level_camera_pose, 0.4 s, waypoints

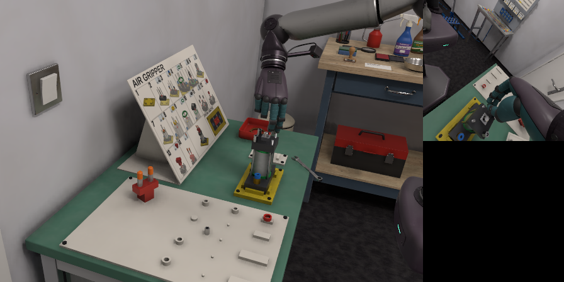R 178 407 893, 0 100 0, -7 0 -100, 0, tips 15 39 124, 24 54 125, 6 53 125, -10 43 56, -22 41 51. Base. Camera 588, 3 46 89, 100 -6 0
R545602473500600500493500400000t500500500i500500500m500500500r500500500l500500500 B500500500

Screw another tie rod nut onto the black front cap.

R545606473t501510496i498494498m500496498r500499500 B500500499
